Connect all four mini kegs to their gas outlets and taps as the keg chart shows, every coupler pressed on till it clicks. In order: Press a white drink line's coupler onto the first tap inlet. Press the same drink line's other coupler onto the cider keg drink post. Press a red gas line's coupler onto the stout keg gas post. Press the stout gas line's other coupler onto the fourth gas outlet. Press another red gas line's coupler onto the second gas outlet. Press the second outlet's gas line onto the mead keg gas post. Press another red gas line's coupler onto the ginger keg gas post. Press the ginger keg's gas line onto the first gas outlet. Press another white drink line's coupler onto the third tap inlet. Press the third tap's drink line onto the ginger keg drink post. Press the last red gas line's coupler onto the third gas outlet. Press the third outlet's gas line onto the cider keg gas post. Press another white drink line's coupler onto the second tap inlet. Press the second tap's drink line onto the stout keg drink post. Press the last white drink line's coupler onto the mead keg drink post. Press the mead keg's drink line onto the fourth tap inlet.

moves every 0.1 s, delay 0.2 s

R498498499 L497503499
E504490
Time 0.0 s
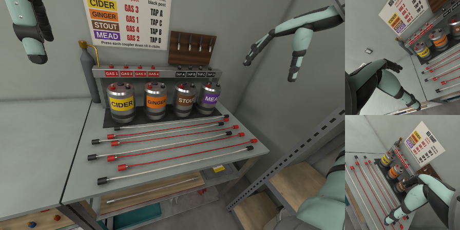C538 R556518321500600502443499582081t513490603i518589604m503589605e605530288 L461512291501600499557499418080t513510603i518411604m503410605e416486215 E465525

R496497497 E514465
E527435
E535415
E535416
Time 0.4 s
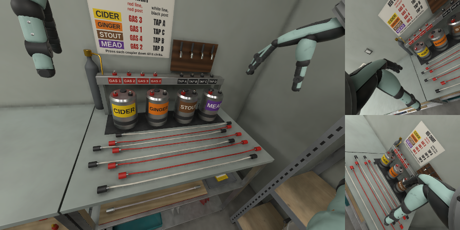C531 R561520316500600502447499585081t513490603i518589604m503589605e607533282 L464514291501600499553499415080t513510603i518411604m503410605e415489218 E468518

E525439
hold
hold
L497501501
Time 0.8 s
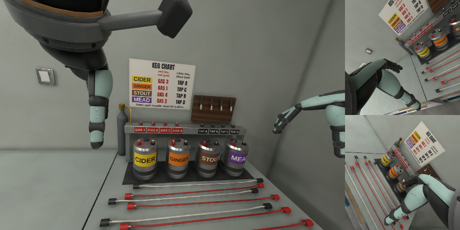C515 R572527308500600502458499591081t513490603i518589604m503589605e614540267 L473521294501600499542499409080t513510603i518411604m503410605e415496228 E475501

R497498500
hold
hold
hold
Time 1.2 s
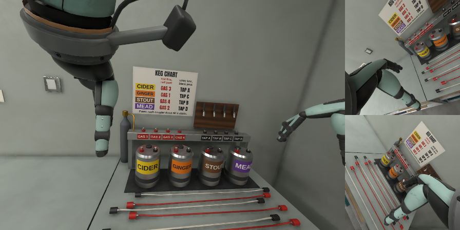C514 R573527307500600502459499591081t513490603i518589604m503589605e614540267 L474521295501600499542499409080t513510603i518411604m503410605e416496229 E475500

E488511
E462536
E428567
E399595
E381611
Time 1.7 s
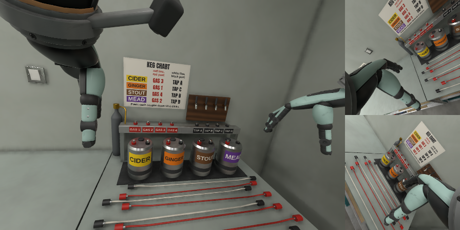C521 R561524317500600502447499585081t513490603i518589604m503589605e607537282 L465518291501600499553499416080t513510603i518411604m503410605e416494217 E467507

E380613
E395598
E427568
hold
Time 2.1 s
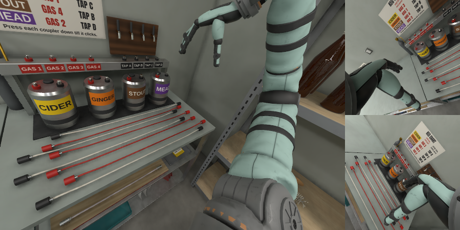C542 R506516338499600501412499548081t513490603i518589604m503589605e564529331 L435510269501600499588499453080t513510603i518411604m503410605e429485181 E438535

hold
hold
hold
hold
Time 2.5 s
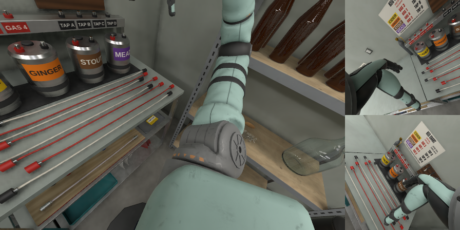C547 R490514339499600501406499535081t513490603i518589604m503589605e549527340 L430508261501600499594499465080t513510603i518411604m503410605e435483173 E430542

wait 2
R499496497 L498500498
R500491497e515504499 L499494497e520487530
R501484497e519496498 L500487497e524477528
R502478496e522489496 L501481497501500501500e525471528
R501475497501500500500e520486497 L500477497e524472530
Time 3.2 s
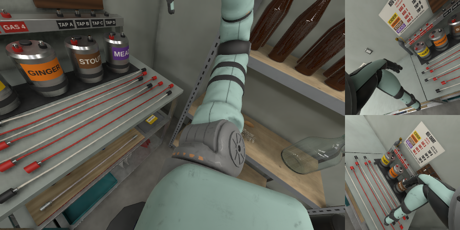C547 R489513340499600501406499535081t513490603i518589604m503589605e548525340 L429507261501600500594499465080t513510603i518411604m503410605e437481172 E430542

R499473498e516486497 L498476497e523473532
R497475498500500500500e517487498 L496480498e521475532
R497477497e518489498 L495481498e520476533
R498480498e519491498 L497483498e520477533
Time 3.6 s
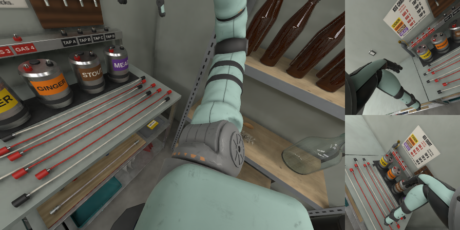C547 R483514342499600502406498534081t513490603i518589604m503589605e542525341 L423508262500600500594500466080t513510603i518411604m503410605e435481173 E430542

R498481498e519492499 L497484498e519478534
R498480498e518491499 L497482498e518478534
R497480498e518491499 L496483498e518478534
R497482498e517492500 L496484498e518479535
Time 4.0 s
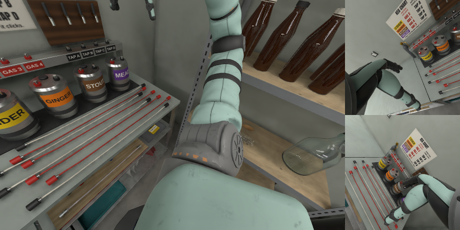C546 R477515343499600502406498534081t513490603i518589604m503589605e539524342 L417509264500600500594500466080t513510603i518411604m503410605e432482174 E430542

R497481499e516493500 L496484498e517479536
R496480499e515492500 L496483498e517479536
R496481499e515492500 L496483498500500499500e517480537
R497483499500500499500e514494501 L496485499e516481537
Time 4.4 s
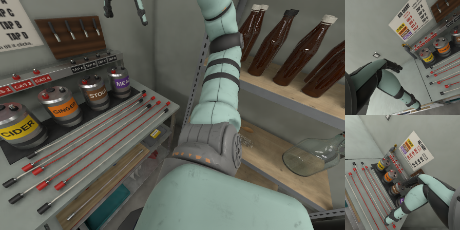C545 R471516345499600502406498534081t513490603i518589604m503589605e536524342 L411510265501600500594500467080t513510603i518411604m503410605e429483175 E430542

R497487499e515497502 L495490499e514481536
R495493499 L495496498
hold
L496502498
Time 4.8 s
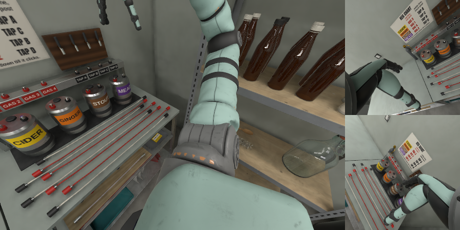C545 R467519346500600502406499534081t513490603i518589604m503589605e533525343 L407513267501600500594499467080t513510603i518411604m503410605e425486176 E430542

hold
hold
hold
R499500500500501500500
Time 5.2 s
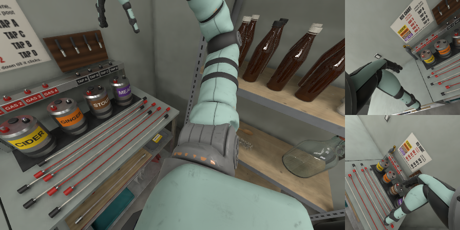C545 R466519346500600501406499534081t513490603i518589604m503589605e533525343 L407513267501600500594499467080t513510603i518411604m503410605e426486176 E430542

R498507506500504500500
R498519518500508499500
R499533530500512499500e516540510
R500548537500515498500
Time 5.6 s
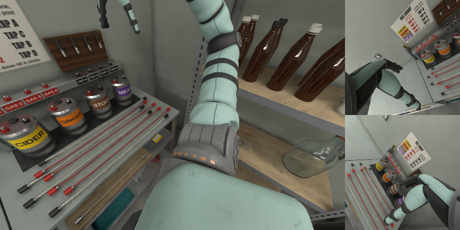C545 R466522349500600501407499538081t513490603i518589604m503589605e535528344 L407513267501600500594499467080t513510603i518411604m503410605e425486176 E430542

R497564539501516497500e512562510
R493578536502515496500e505574509
R484587527504511494500e497578505
R477591515508505491500e491580500
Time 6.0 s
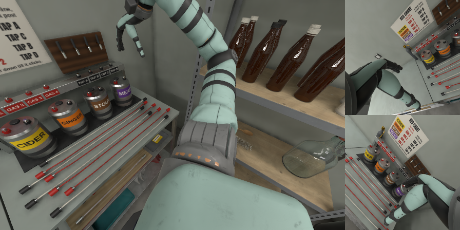C545 R466547366504600501418502558081t513490603i518589604m503590605e537548348 L406514267501600500594499467080t513510603i518411604m503410605e425487176 E430542

R470589500513498489500e483581495
R464581485516491489500e477580489
R461570473517486489500e475577483
R460556465517484491500e476569478
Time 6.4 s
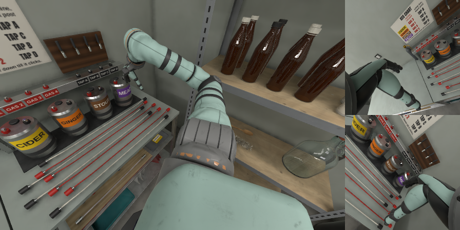C545 R458587372519597515421506562081t513490603i518589604m503590605e529574348 L406514267501600500594499467080t513510603i518411604m503410605e425486176 E430542

R461542460515484494500e482556475
R466530460512485496500e491540478
R474519466509488498500e501524484
R483512477506492499500
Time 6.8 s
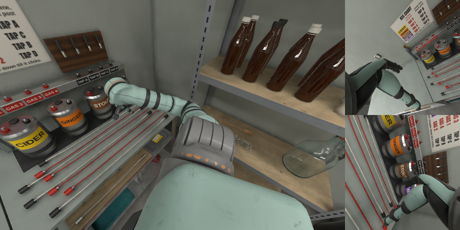C545 R443609359523587543410502543081t513490603i518589604m503590605e514598339 L406514267501600500594499467080t513510603i518411604m503410605e425486176 E430542

R491506488
R497503495500499500500
hold
hold
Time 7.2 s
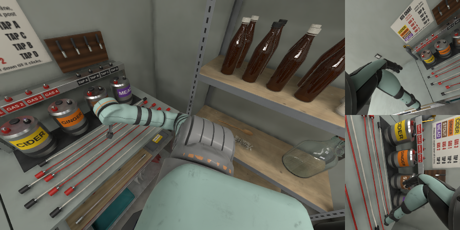C545 R437613352519583552406500534081t513490603i518589604m503590605e511602336 L407514267501600500594499467080t513510603i518411604m503410605e426486176 E430542

hold
hold
R497502497
R496503496
hold
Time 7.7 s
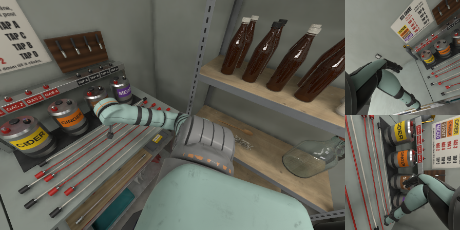C545 R437612352518583552406500533081t513490603i518589604m503590605e511602336 L406514267501600500594499467080t513510603i518411604m503410605e425486176 E430542

hold
hold
L497502498499500499500
L494506497498501499500
L490514497497502500500e503506536
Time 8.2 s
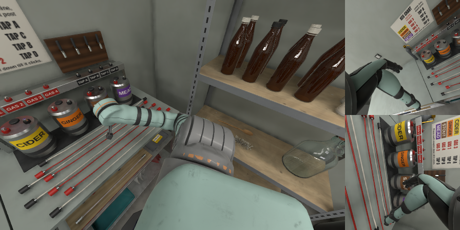C545 R437613352518583552406500533081t513490603i518589604m503590605e511602336 L406514267501600500594499467080t513510603i518411604m503410605e425486177 E430542

L486522496495504500500
L483530494493505499500e491517537
L480537493492507499500e485524536
L477543492492509499500e482529535
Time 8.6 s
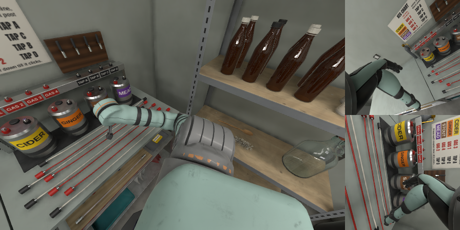C545 R437613352518583552406500533081t513490603i518589604m503590605e511602336 L403521266501600493593496463080t513510603i518411604m503410605e418492177 E430542

L477548491491510499500e479535533
L476552489491510500500e477541531
L476555486493511500500e477547526
L477557484494511500500e478554521
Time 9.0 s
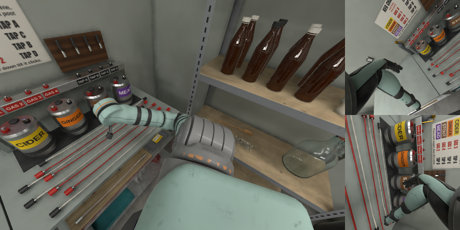C545 R437613352518583552406500533081t513490603i518589604m503590605e511602336 L394539262500598479587490451080t513510603i518411604m503410605e405509177 E430542

L477556481495510501500e481557519
R498501497 L478555478497509501500e486560513
L478555474499507502500e491564508
L479552469500505503500e497564503
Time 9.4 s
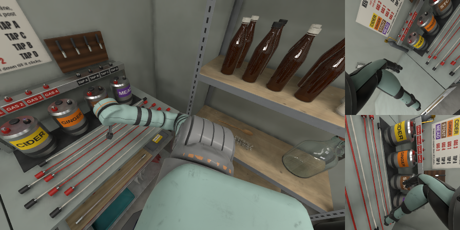C545 R437613352518583552406500533081t513490603i518589604m503590605e511602336 L385563255494596471578487439080t513510603i518411604m503410605e394538171 E430542

L479551464500502504500e503564500
L480549459500498504500e509561497
L481545453499495504500e514556495
L483543448498492505500e518551493
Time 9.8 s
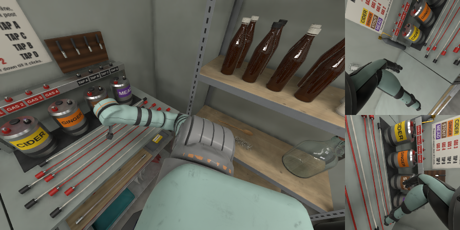C545 R437613352518583552406500533081t513490603i518589604m503590605e512602336 L376585241487595472575491435080t513510603i518411604m503410605e396571158 E430542

L486541445497490505500e522545492
L489537442495489505500e524539492
L493533441494489505500e525535494
L497529443494488504500e524532497
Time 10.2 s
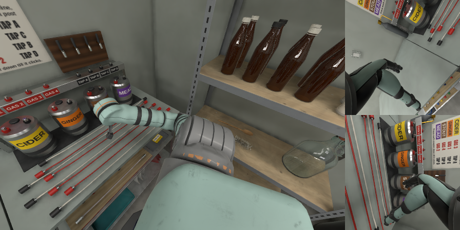C545 R437613352518583552406500533081t513490603i518589604m503590605e512602336 L370601218483593467583496445080t513510603i518411604m503410605e409593143 E430542

L500525448494489503500e522527501
L502522456495490502500e520524506
L503519465497492501500e516522511
L502516474499494500500e512521515
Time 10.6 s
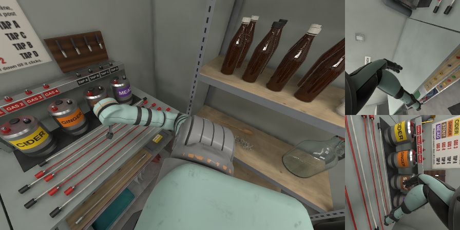C545 R437613352518583552406500533081t513490603i518589604m503590605e511602336 L371609193482587455591498459080t513510603i518411604m503410605e422602131 E430542

L501513484500496500500
L499511493
hold
hold
